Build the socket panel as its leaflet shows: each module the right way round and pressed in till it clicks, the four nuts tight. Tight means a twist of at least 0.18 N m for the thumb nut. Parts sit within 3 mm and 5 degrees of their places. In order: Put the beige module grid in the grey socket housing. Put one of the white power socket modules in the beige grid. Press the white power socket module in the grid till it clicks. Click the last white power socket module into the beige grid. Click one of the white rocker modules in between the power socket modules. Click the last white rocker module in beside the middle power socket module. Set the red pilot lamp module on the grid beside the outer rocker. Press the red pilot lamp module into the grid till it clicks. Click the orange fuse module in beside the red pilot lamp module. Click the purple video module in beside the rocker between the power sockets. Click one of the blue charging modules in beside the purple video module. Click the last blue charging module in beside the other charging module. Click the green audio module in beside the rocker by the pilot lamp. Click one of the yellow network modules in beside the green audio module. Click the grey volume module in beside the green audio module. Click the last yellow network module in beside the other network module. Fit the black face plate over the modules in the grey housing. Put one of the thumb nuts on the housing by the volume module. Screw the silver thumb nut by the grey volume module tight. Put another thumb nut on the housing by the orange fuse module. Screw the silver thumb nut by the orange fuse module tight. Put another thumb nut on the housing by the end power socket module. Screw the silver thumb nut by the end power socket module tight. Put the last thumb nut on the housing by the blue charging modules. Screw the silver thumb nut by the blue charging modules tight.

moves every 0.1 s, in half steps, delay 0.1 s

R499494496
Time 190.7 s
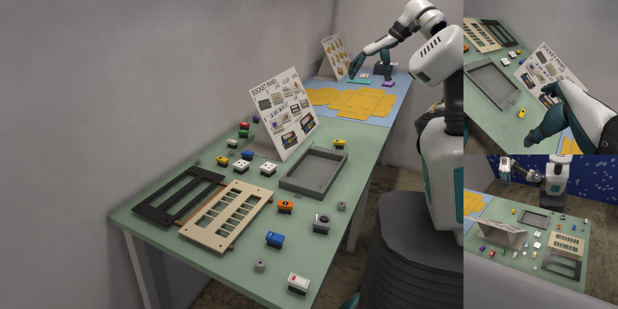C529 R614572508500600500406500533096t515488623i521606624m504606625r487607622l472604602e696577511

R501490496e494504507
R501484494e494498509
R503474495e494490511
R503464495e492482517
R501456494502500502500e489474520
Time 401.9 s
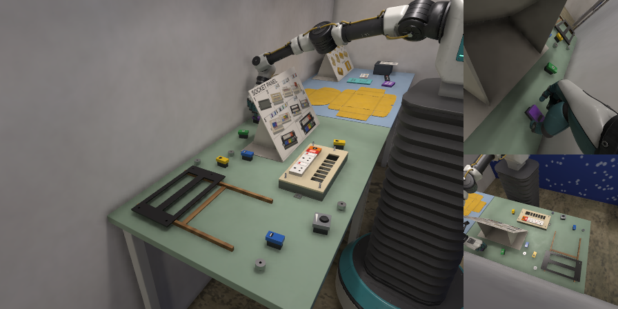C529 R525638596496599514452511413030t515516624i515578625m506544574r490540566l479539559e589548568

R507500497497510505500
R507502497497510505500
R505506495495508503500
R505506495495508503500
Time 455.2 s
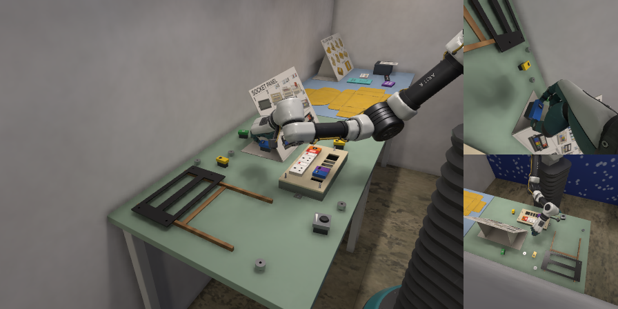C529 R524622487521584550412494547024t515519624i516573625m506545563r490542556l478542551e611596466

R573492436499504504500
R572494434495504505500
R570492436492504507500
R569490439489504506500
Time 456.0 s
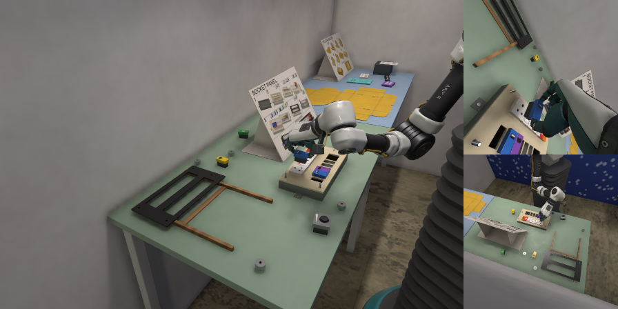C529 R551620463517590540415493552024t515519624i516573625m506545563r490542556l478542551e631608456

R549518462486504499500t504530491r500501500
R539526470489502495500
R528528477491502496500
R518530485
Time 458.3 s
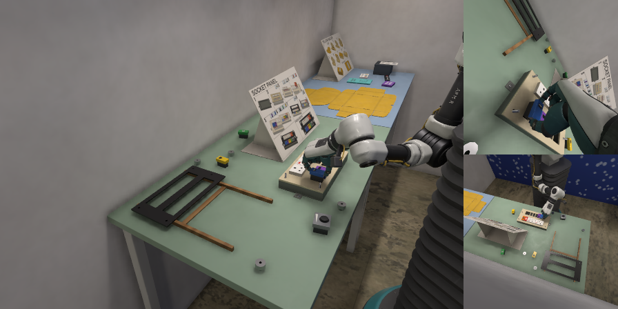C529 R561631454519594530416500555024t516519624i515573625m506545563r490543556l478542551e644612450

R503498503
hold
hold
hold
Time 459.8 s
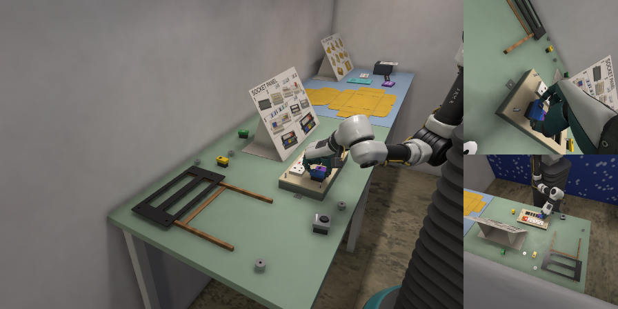C529 R561633455519594529416500554024t516519624i515573625m506545563r490543556l478542551e645612451

R502504498
R500504498
R500506500
R500508500t502530491
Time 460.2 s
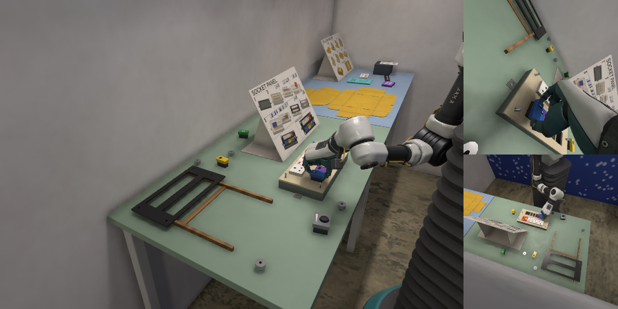C529 R561634455519594529416500554024t516519624i515573625m506545563r490543556l478542551e645612451

R502508498
R500506498
hold
hold
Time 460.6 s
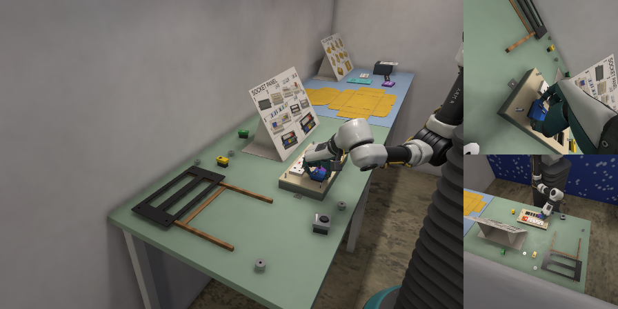C529 R561636455519594529416500554024t515519624i515573625m506545563r490543556l478542551e646612451

R502500498
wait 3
R502504498
hold
R502506500
R502506500
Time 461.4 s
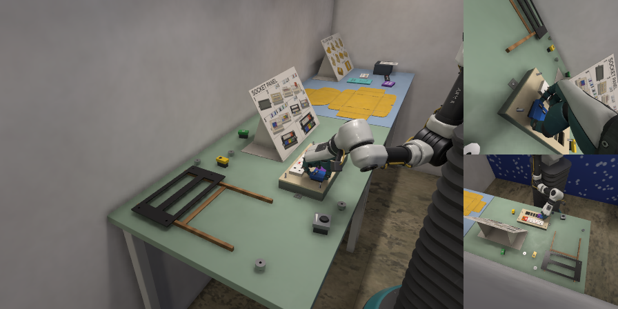C529 R561636455519594529416500554024t515519624i515573625m506545563r490543556l478542551e646612451

R502508500
R502508498
R502508500
R502510500
R502510500
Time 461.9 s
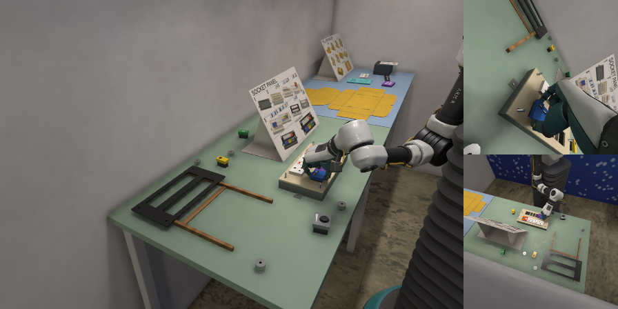C529 R561636455519594529416500554024t514519624i515573625m506545563r490543556l478542551e646612451

R502512498
hold
R502510498
hold
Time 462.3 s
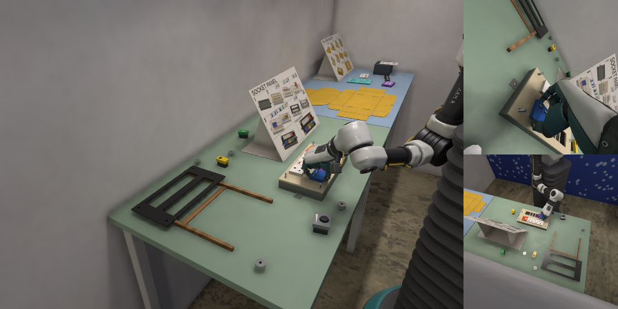C529 R561637455519594529416500554024t514519624i515572625m506545563r490543556l478542551e646612451

R504510499
R504512501
R504514499
hold
R504516499
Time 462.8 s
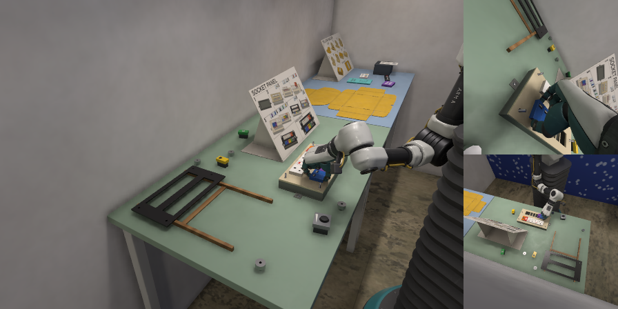C529 R561637455518594530416499554024t514519624i515572625m506545563r490543556l478542551e646612451

hold
R504514501
R504510501
R504506501
R504502499
hold
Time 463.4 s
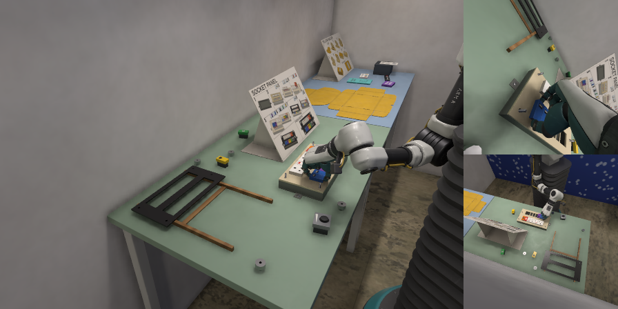C529 R561637455518594529416499554024t514519624i515572625m506545563r490543556l478542551e646612451

hold
R500496498500500500500
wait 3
Rt502526494i503475493
Rt501511498i501489498
Rt500499500i500501500
Rt500497500i500503500
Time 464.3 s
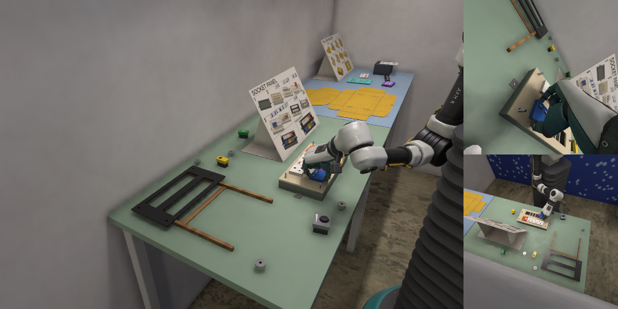C529 R561637455518594529416500554026t514518624i515573625m506545563r490543556l478542551e646612451

Rt500496500i500504500
Rt500494500i500506500m500499504r500498503l500499503
Rt501496500m500499506r500497504
Rt501499500i500503500m500500506r500498506l501498506
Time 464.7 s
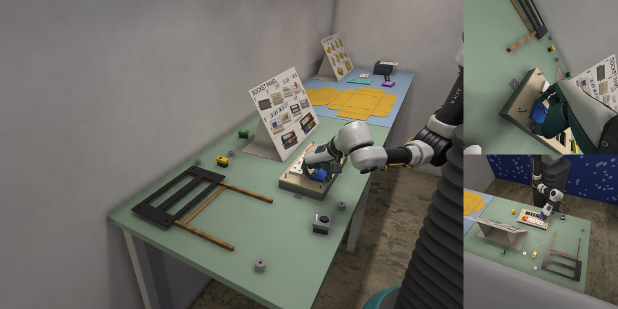C529 R561637455519594529416500554033t514513624i515579625m506544565r490542558l478541552e646612451

R502498498m500500506l500499503
R502500498m500500506l500500503
R502500500500500498500r500500502l500500502
R502498500r500500502
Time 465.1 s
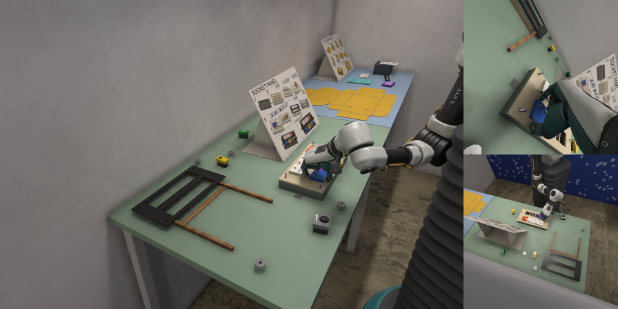C529 R561637455518594529416500554034t515513624i515580625m506544573r490540562l478540557e646612451

R502494500r500500502
R502486498r500500502l501500501
R500478500
R500476498
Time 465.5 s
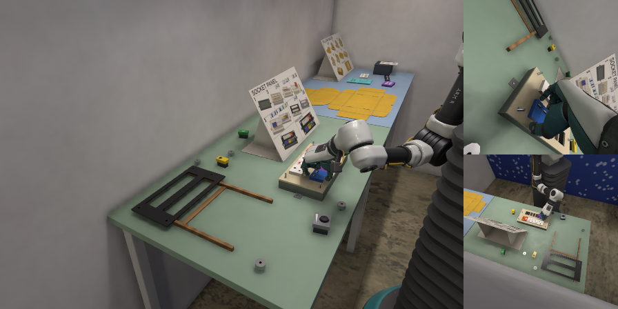C529 R561636455519594529416501554034t515513624i515580625m506544574r490540565l479540558e646612451

R500476498r500500501l500499501
R501482496
hold
R500496498
